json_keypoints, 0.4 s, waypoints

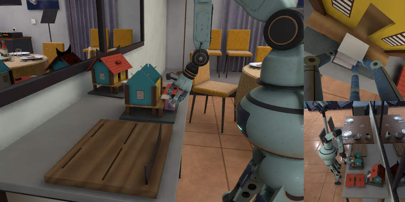R 370 -235 23, 48 -2 -88, -1 -100 2, 31, tips 0 -52 146, 6 6 145, -7 7 147. Base. Camera 281 782 388, 17 -93 -33, -98 -18 0
{"arm": {"points": [313.3, -232.0, 128.0, 370.7, -209.4, 22.0, 370.1, -260.2, 23.0], "thumb": [0.0, -51.7, 146.1], "index": [6.3, 6.4, 145.3], "middle": [-6.8, 6.8, 146.6]}, "base": [0.0, 0.0, 0.000]}

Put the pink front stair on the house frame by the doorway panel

{"arm": {"points": [315.1, -237.9, 127.2, 370.2, -220.6, 20.5, 369.5, -257.0, 20.4], "thumb": [0.0, -49.4, 147.5], "index": [4.1, -3.2, 144.5], "middle": [-3.0, -2.9, 142.5]}, "base": [0.0, -0.1, 0.000]}
